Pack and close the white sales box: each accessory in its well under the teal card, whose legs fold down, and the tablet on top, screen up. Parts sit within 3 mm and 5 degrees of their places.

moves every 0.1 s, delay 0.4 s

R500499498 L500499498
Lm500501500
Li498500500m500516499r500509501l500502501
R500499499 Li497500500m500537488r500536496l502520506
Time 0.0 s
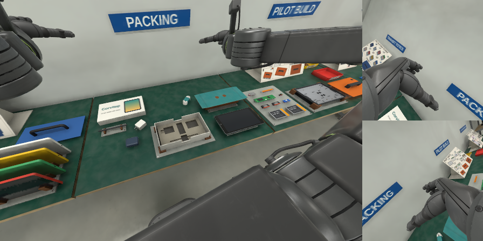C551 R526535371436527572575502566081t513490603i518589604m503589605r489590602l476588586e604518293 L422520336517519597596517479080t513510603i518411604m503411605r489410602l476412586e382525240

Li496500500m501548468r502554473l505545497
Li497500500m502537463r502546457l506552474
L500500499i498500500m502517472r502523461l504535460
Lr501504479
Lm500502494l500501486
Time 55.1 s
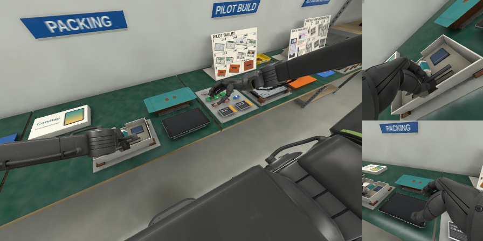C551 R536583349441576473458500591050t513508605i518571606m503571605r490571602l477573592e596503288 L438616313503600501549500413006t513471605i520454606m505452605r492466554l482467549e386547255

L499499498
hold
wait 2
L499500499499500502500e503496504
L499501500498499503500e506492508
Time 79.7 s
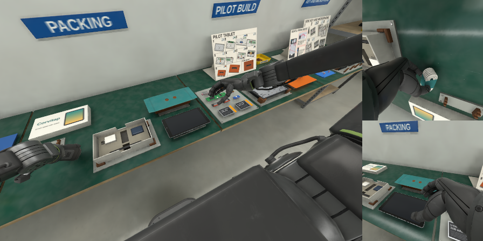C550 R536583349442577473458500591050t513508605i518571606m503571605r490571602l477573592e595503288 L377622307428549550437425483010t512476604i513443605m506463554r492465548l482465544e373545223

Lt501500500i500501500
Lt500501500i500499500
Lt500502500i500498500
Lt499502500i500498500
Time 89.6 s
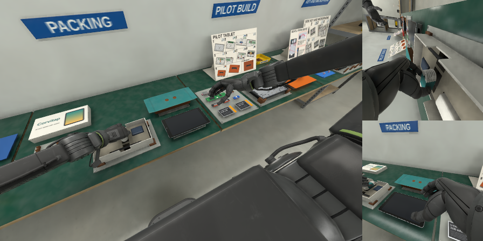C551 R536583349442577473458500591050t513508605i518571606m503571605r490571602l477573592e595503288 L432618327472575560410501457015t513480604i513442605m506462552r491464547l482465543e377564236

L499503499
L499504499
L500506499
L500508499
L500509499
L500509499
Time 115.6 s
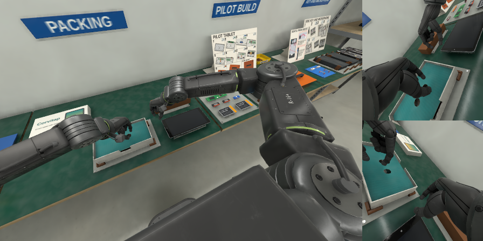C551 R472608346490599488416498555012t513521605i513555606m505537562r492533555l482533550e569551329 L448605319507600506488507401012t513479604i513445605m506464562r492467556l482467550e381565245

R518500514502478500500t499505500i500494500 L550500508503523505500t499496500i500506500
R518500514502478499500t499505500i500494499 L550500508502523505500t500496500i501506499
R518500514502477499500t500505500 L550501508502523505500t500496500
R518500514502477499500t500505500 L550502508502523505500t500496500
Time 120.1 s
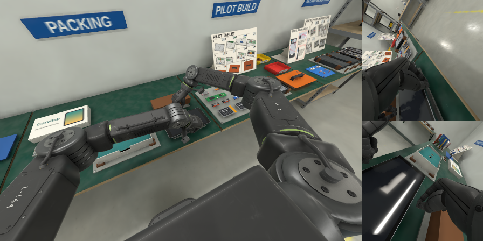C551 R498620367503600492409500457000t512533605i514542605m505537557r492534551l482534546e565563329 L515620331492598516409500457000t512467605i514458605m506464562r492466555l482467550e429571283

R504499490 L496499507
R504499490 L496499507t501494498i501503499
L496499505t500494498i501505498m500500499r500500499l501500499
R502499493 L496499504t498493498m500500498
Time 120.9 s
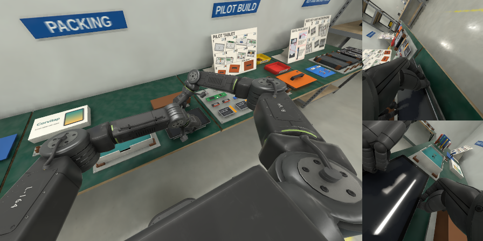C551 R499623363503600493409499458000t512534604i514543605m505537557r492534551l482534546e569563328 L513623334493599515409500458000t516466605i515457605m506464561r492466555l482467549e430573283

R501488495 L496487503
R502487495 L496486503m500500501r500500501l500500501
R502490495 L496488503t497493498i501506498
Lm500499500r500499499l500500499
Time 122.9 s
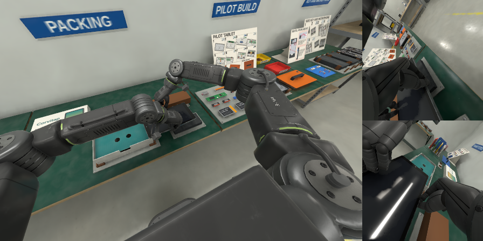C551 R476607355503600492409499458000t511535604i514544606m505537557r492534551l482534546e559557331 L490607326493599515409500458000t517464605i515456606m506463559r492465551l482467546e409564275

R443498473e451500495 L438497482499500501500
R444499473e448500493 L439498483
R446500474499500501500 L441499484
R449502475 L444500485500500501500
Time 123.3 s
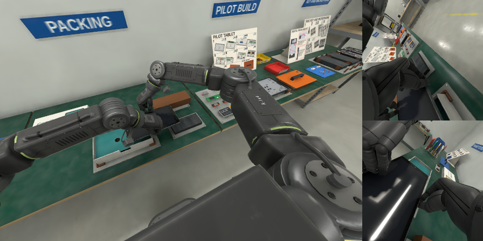C551 R458606349503600491409499460000t511535604i514544606m505537557r492534551l482534546e545557332 L471606320493599515409499460000t517464605i515456606m506463559r492465551l482467546e394563263

R456504477 L451502487
R463506480 L459504489
R475511484 L470510494
R485515488 L481514498
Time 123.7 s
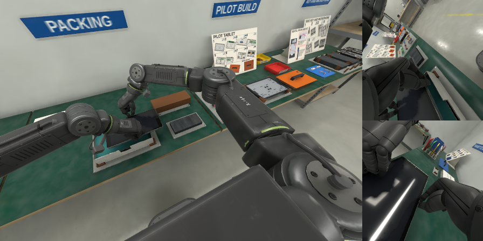C551 R440605343503599490408498460000t511535604i514544606m505537557r492534551l482534546e529556331 L453606313493599513408499460000t517464605i515456606m506463559r492465551l482467546e383561249

R494513491 L490512501
hold
L497501503
hold
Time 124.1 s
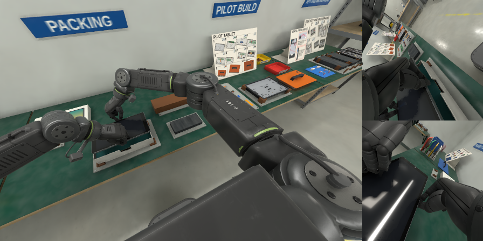C551 R428608339502599490408498460000t511535604i514544606m505537557r492534551l482534546e517558327 L441608309493599513408499460000t517464605i515456606m506463559r492465551l482467546e378562238

hold
hold
R504501494498500502500 L499499504500500503500
R505503494497500503500 L501501504499500504500
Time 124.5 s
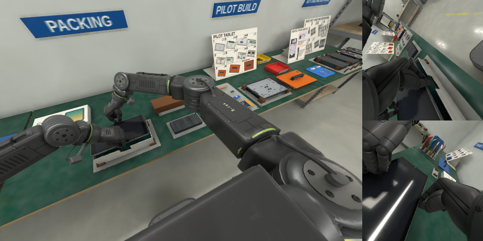C551 R426610338502599490408498460000t511535604i514544606m505537557r492534551l482534546e514560325 L439611309493599513408498460000t517464605i515456606m506463559r492465551l482467546e378563236

R506505494 L501502504499500504500
R505506494498499502500 L501503504
R503506494 L499504504
R502505494 L498504503
R502504494
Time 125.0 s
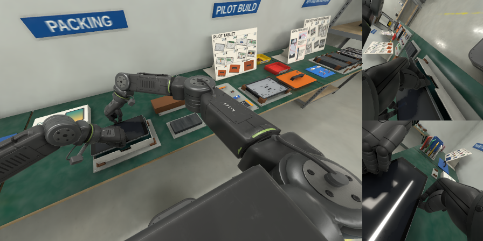C551 R427611338500599489408496461000t511535604i514544606m505537557r492534551l482534546e515561326 L440611309491599512408496461000t517464605i515456606m506463559r492465551l482467546e378563237

hold
hold
hold
hold
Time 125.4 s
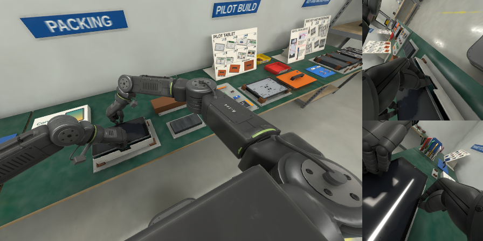C551 R427613338498599488408494461000t511535604i514544606m505537557r492534551l482534546e516562326 L440613309489599511408494461000t517464605i515456606m506463559r492465551l482467546e378564238

L499499504501499501500
R503500494 L499500504
R503501494 L499501504
R503503494 L499502503501499501500
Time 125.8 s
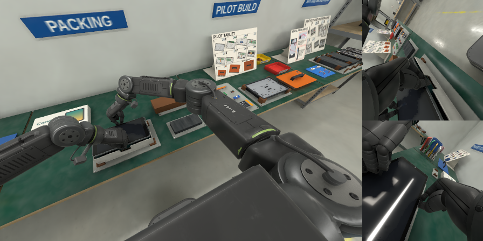C551 R427613338498599488408494461000t511535604i514544606m505537557r492534551l482534546e516563326 L440614309489599511408494461000t517464605i515456606m506463559r492465551l482467546e378564237

R502505494 L499503503
R502506494 L499504503
R502507494 L498506504
R502507494 L498506504
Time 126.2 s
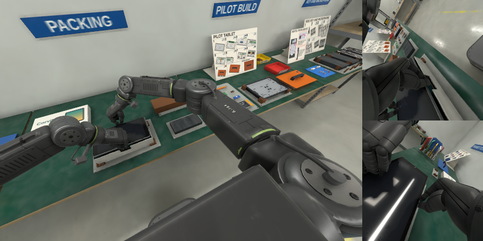C551 R427614338498599488408494461000t511535604i514544606m505537557r492534551l482534546e516563326 L440614309489599511408494461000t517464605i515456606m506463559r492465551l482467546e379564238

R502507494500499501500e497502500 L498505504
R502505494 L498504503
R502504494
R502503495 L498504503
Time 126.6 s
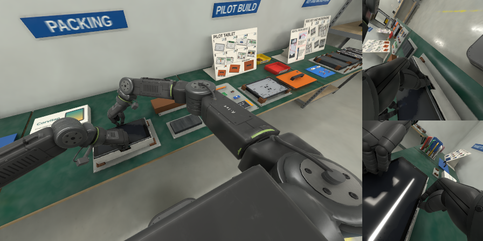C551 R427616338498599488408494461000t511535604i514544606m505537557r492534551l482534546e516564326 L440616309488599511408494460000t517464605i515456606m506463559r492465551l482467546e379565238

R500503498 L499504501
R499503501 L500504498
R498503504 L501504495
R497502506 L502503493
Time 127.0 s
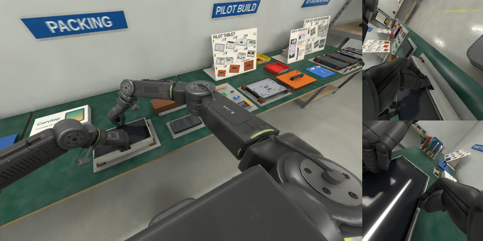C550 R427617338497599488408493461000t511535604i514544606m505537557r492534551l482534546e516564326 L440617309489599512408494460000t517465605i515457606m506463559r492465551l482467546e379565238

R496497507 L503501491t498494498m500501500r500501501l500500501
R497492507 L504497491t499495498i501505498
R498483505t501501499i500499499m500500501r500500501l500500501 L504487492t500499499i500502499m500501501e498492498
R500474503t501494500i499507500m500500503r500500502 L504475494t500506499i499494500m500500503r500500502l500500501e498486500
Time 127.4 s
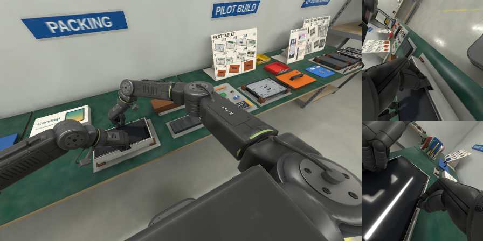C550 R426618339498599488408493460000t512534604i514543605m505537557r492534551l482534546e514565325 L440617309488599512409494460000t515465605i514457606m506463559r492465551l482467546e378566238

R500465502t501490500i499512500m500500505l500500502 L503465496t499511500i498489500m499500504l501501502
R501461501500500500500i499512500 L502462498t500511500
R501463501t500493500m500500502r499500502 L502463499r500500502l500500501
R501469500l500500501 L501469499t500504500l500500501
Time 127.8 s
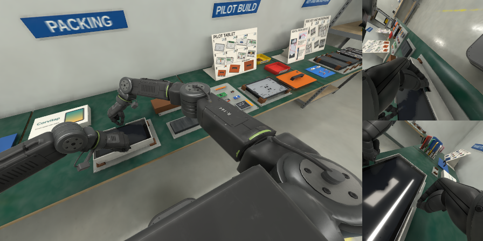C551 R425616341498599488409493460000t512534604i514543605m505537557r492534551l482534546e512564324 L441616306488599512409494460000t513465605i514456606m506464559r492466552l482467547e378565236

R501479499 L501479499i500498500
Rr500500501 Ll500500501
hold
hold
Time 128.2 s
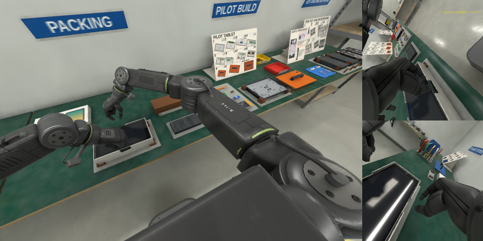C551 R425605342498599488409493460009t513524604i513554605m505537562r492534553l482534548e512559325 L442605305488599512409494460008t513476605i513446606m505464563r492466554l482468549e377560236

Rl500499501
hold
hold
Rl501500500
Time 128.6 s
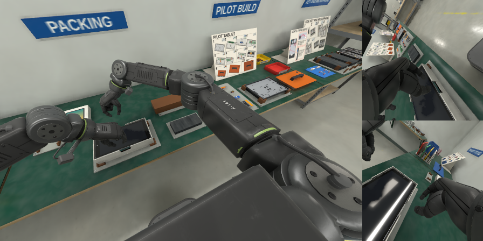C551 R425600342498599488409493460011t513523604i513555605m505537562r491534555l482534549e512556325 L442600305488599512409494460010t513477605i513445605m505464563r492466555l482468550e377558236

R504500500 L503499500
L504499500
hold
hold
R502499499
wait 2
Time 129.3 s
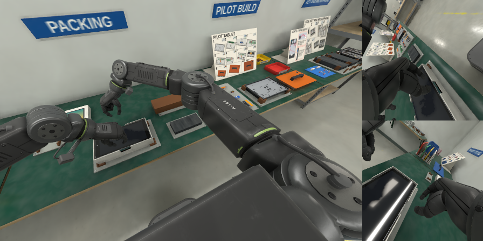C551 R425600342498599488409493460011t513523604i513555605m505537562r491534555l482533550e512556325 L442600305488599512409494460010t513477605i513445606m505464563r492466555l482467550e377558236

B500501500
B501507498
B504516495
B506527492
B508537489
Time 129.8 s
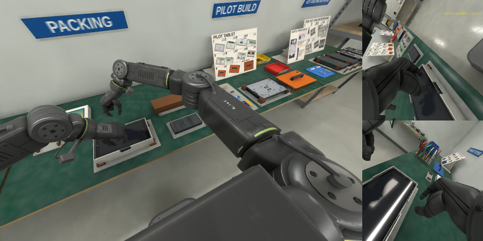C551 R425601342498599488409493460011t513523604i513555605m505537562r491534555l482533550e513556325 L442600305488599512409494460010t513477605i513445605m505464563r492466555l482467550e377558237

B510545487
B512552485
B514558483
B515562481
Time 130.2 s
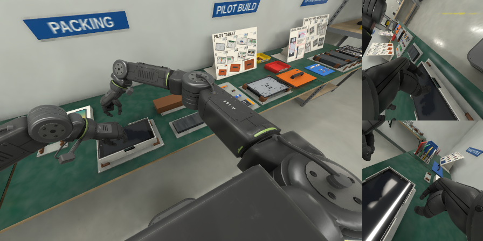C551 R425600342497599487409493460011t513523604i513555605m505537562r491534555l482533550e513556325 L442600305488599512409493460010t513477605i513445606m505464563r492466555l482467550e378558236

B515564481
B515564481
B515563481
B514560482
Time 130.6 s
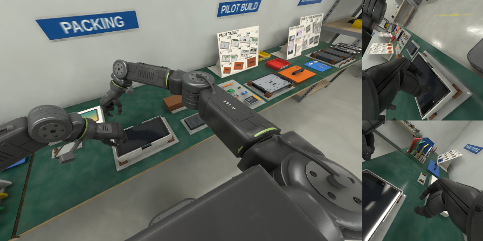C551 R425600342498599488409493460011t513523604i513555605m505537562r491534555l482533550e515556326 L442600305488599512409494460010t513477605i513445606m505464563r492466555l482467550e380558237

B513555484
B511549486
B509541488
B507532491
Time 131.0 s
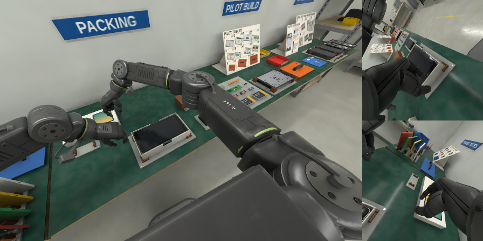C551 R426601342498599488409493460011t513523604i513555605m505537562r491534555l482533550e515556326 L442600305488599512409494460010t513477605i513445606m505464563r492466555l482467550e381558237

B505522494
B503511496
hold
hold
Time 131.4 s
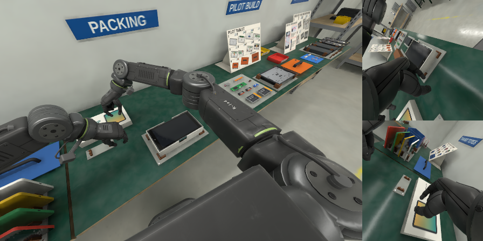C550 R426601342498599488409493460011t513523604i513555605m505537562r491534555l482533550e515556326 L443600305488599512409494460010t513477605i513445606m505464563r492466555l482467550e380558237

hold
hold
hold
hold
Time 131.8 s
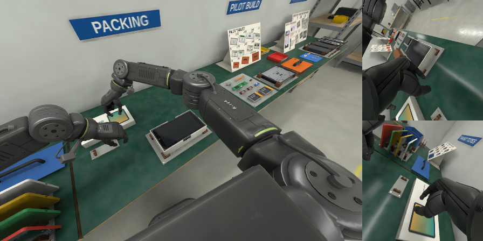C551 R426600342498599488409493460011t513523604i513555605m505537562r491534555l482533550e514556325 L443600305488599512409494460010t513477605i513445606m505464563r492466555l482467550e378558237

hold
Rt500498500i500502500 L500499500500499500500
R503499504498503500500t500493500i500508500 L489499503500496498500t500505500i500495500
R504499510497507501500t500487500i500513500 L476499507499492496500t500511500i500489500
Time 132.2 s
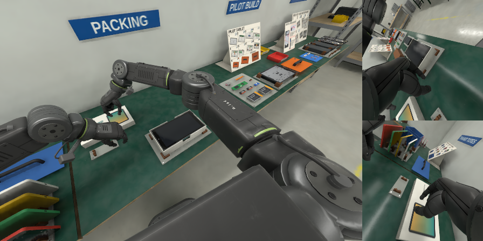C551 R426601342498599488409493460011t513523604i513555605m505537562r491534555l482533550e513556325 L442600305488599512409494460010t513477605i513445606m505464563r492466555l482467550e377558237

R505499514495510501500t500483500i500517500 L468499509499487493500t500516500i500484500
R505500515494512501500t500482500i500518500 L467499510498483490500t500518500i500482500
R505500514493514501500t500481500i500518500 L469498510498481489500t500519500i500482500
R506500514493515501500t500483499i500516499 L470498509498480488500t500518498i500483498
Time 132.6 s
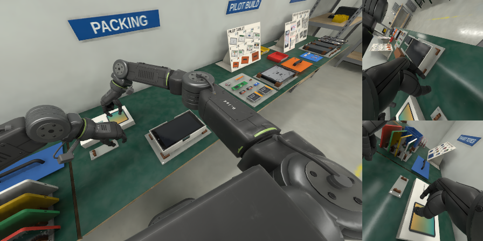C551 R426600343498599487408493462016t513519604i513560605m505537562r491534555l482533550e512556325 L440600306489599512409495458013t513479605i513443606m505464563r492466555l482467550e377558236

R506500513493516501500 L471499508498479488500t500513498i500488498
R506500514492516502500 L470499508498479489500
R506501513492516502500 L471499508498479489500
R506501513492516502500 L471500508498479489500
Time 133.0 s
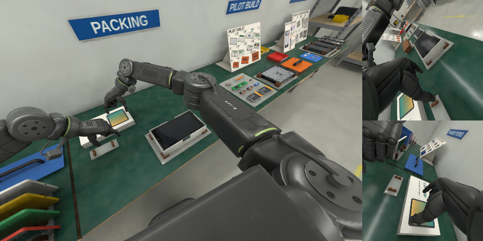C551 R427600348494598481404490475050t513497605i513583605m505537562r491534555l482533550e514557326 L430600309498600508418503442046t513501605i513420606m505464563r492466555l482467550e375559230

R505501513492516501500 L471500508498479488500
R506502513492516501500 L471500508498479488500
R506502513492516501500 L471500508498479488500
R506503513493516501500 L471500508498479489500
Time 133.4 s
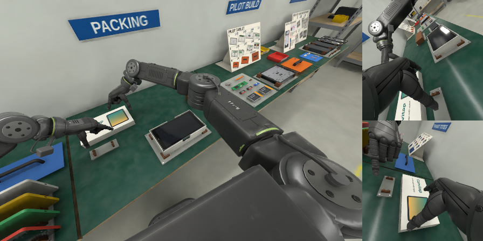C551 R428601352489596473401487494060t513490603i513587604m505537562r491534555l482533550e518559327 L421600312510599506435511425060t513510603i513411604m505464563r492466555l482467550e374560224

R506503513493516501500e510501502 L471501508498479489500
R505503512492516502500e508500503 L471502508498479489500e500498495
R505503512492516502500e508501502 L471502508498479488500
R505504512492516502500 L471502507498479488500
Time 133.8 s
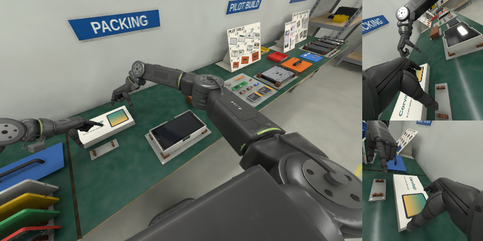C551 R429602356483593468402486513060t513490603i513587604m505537562r491534555l482533550e521560328 L411600315522597507456516411060t513510603i513411604m505464563r492466555l482467550e374560220

R505505512492516501500 L471503507498479489500
R505505511492516501500 L471503507497479489500
R506506511492516501500 L472504507498479489500
R506507510493516502500 L473504507498479488500
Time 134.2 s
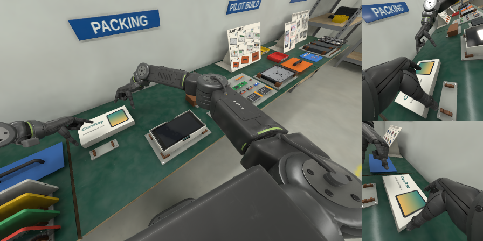C551 R430603361475590463406486532060t513490603i513587604m505537562r491534555l482533550e525561329 L402600318533594511480518404060t513510603i513411604m505464563r492466555l482467550e374560217

R505508509493516502500 L473506507498479488500
R505509509493516501500 L472507507498479488500
R504510508492516501500 L473508507498479489500
R504511506492516501500 L473510507498479489500
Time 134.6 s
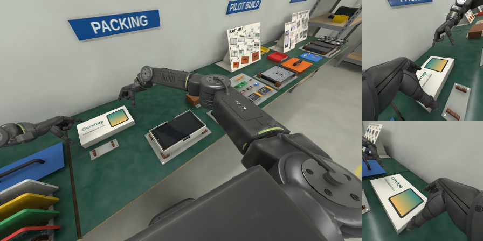C551 R431605364467586461413489549060t513490603i513587604m505537562r491534555l482533550e527562330 L392602321541590516506515401060t513510603i513411604m505464563r492466555l482467550e374561216

R504512505492516502500 L474512507498479489500
R504513504493516502500 L476515506498479489500
R504514503493514501500 L478521505498481490500
R503516502494512501500e500499499 L481527504498483491500
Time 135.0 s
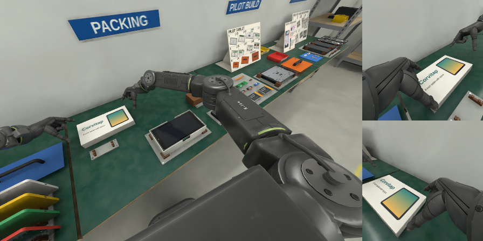C551 R432608367459582460424493564060t513490603i513587604m505537562r491534555l482533550e530562330 L383604323549584525530510405060t513510603i513411604m505464563r492466555l482467550e374562216

R502518501496509501500 L486531503
R502519500498506500500 L492530502499493497500
R502514499499503500500 L497522500
hold
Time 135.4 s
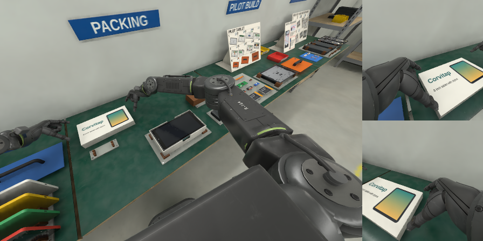C551 R432612369451578461436498577060t513490603i513587604m505537562r491534555l482533550e532563331 L375609326552578534551503414060t513510603i513411604m505464563r492466555l482467550e374563217

hold
R501500499
hold
hold
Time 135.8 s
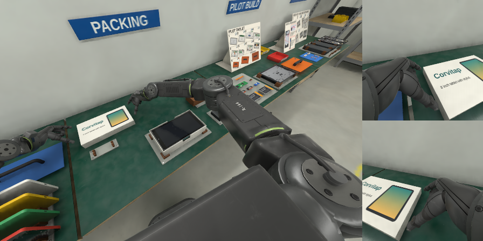C551 R433618369448577462441500581060t513490603i513587604m505537562r491534555l482533550e532563330 L372618327553576537558499419060t513510603i513411604m505464563r492466555l482467550e375567219

hold
hold
hold
L502498500
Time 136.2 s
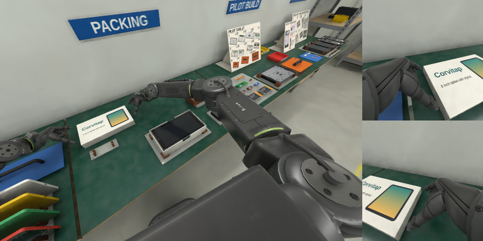C551 R432618369448577463442500581060t513490603i513587604m505537562r491534555l482533550e531564330 L372619327553576537558499419060t513510603i513411604m505464563r492466555l482467550e375567219

hold
L502498500
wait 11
R501507499 L503505499e501500502
R500515499 L504511499e501502504
R498520497 L506517500
R496520496 L507518502501500501500
R494515494 L509514503
R493508493 L510508505
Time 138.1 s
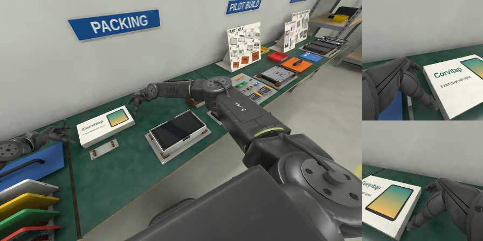C551 R432619370448577463441500581060t513490603i513587604m505537562r491534555l482533550e531564330 L372619327553576537558499419060t513510603i513411604m505464563r492466555l482467550e375567220

R491503491 L512503507
R490500490 L513500508500500500500
L511499506
R495499494 L509499504
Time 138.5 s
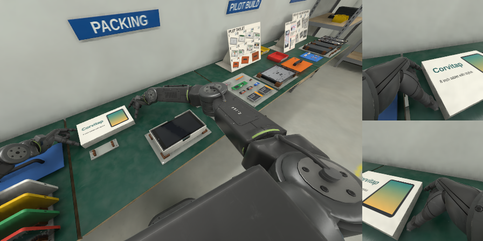C551 R431625369448577462441500581060t513490603i513587604m505537562r491534555l482533550e529569329 L374624327552576538558500419060t513510603i513411604m505464563r492466555l482467550e375568221

R496498495t504500501i503502500 L507498503t505500501i504500501
R497495495t506501501i504502500 L506495503t507500501
R497489495t507501501i505503500 L506489503t508500501i506500501
R498482495t509500501i507502500 L506482502t509500501i507501501
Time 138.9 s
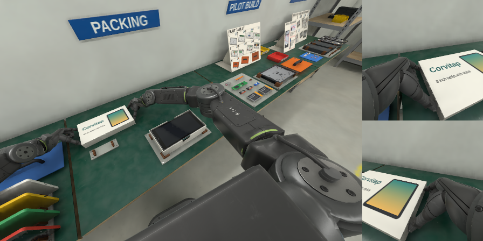C550 R428626367448577463442500581061t509489603i510588604m505537562r491534555l482533550e526569328 L376625329552577538559500419061t509511603i510411603m505464563r492466555l482467550e376569223

R498475495t511500501 L506475502t511501501i508501502
R498472495i508501501 L506472501t512501501i509502502
R497478494t512500501i508501501 L506478502t512501500
R497487494t513500501i509501501 Lt512501500i508503502
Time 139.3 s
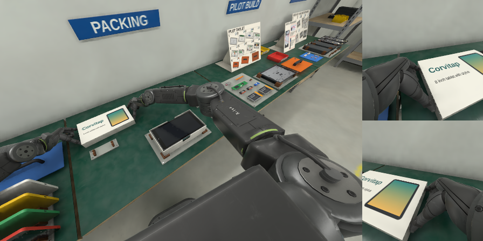C551 R428625367448577463442500581060t507490603i509589603m505537562r491534555l482533550e527568328 L377624329552577538559500419060t507510603i509410603m505464563r492466555l482467550e376568223

Rt514499501 Lt512501500i508503502
Rt514499500 Lt513501500i508503502
R496499494499499501500t514499500i509500501 Lt514500500i509503502
Rt515499500 Lt514500500
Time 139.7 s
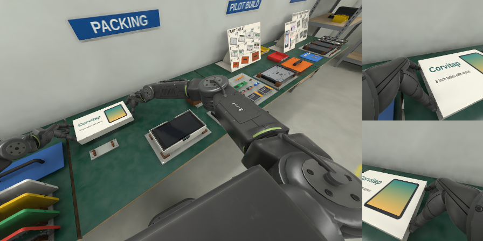C551 R428617367448577463442500582060t508490603i510589603m505537562r491534555l482533550e528562330 L376617329551577538559500419060t509510603i511410603m505464563r492466555l482467550e375565221

L508499503t514500500i509503502
R496499493t515500500i509500501 Lt515500500
R501494492t515500500e501494501 L514494503
R512484491t516500500e513482505 L524485501t516499500i509503502
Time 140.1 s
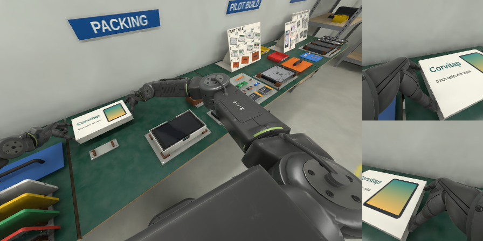C551 R429616367448577463442500582061t510490603i511589603m505537562r491534555l482533550e529561330 L376615329551577538559500419061t510511603i511411603m505464563r492466555l482467550e375564220

R526478489 L539478499t515499500
R541478486 L554477497
R551482484t516501500 L565481496500502499500t514499500
R557486483t516501500 L570485496
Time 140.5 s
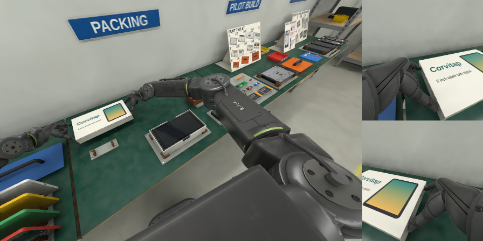C551 R429616367448577463442500581061t511489603i512589604m505537562r491534555l482533550e529561330 L376615329551577538559500419061t511511603i512411604m505464563r492466555l482467550e375564220

R559490483499500500500e556480497 L572488495t513498501e501503507
R559492483e557486493 L572490495t512498501
R559493483t516502500e555491490 L573492494t512498501i508504502
R559494483e556496486 L573493494
